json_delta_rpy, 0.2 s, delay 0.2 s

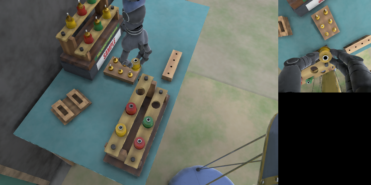R 677 -281 235, -1 -2 -100, -50 -87 2, 28, tips 0 -26 176, 15 25 178, -15 24 177. Base. Camera 425 231 944, 20 -46 -86, -90 -43 2

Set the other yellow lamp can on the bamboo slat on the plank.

{"arm": {"position": {"x": -40.5, "y": 24.2, "z": 3.4}, "rotation": {"roll": -0.4, "pitch": -0.1, "yaw": 5.9}, "grip": 0.09}}
